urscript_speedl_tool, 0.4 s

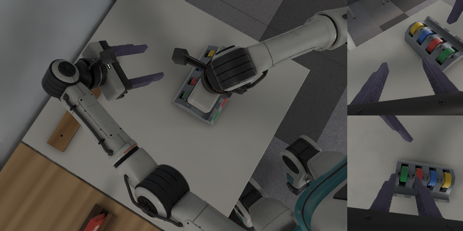R 47 808 207, -19 98 11, 52 0 86, 38. L -66 846 287, 63 69 36, 50 0 -87, 74. Base. Camera 971, -1 98 18, 100 1 0

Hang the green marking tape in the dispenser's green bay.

halt
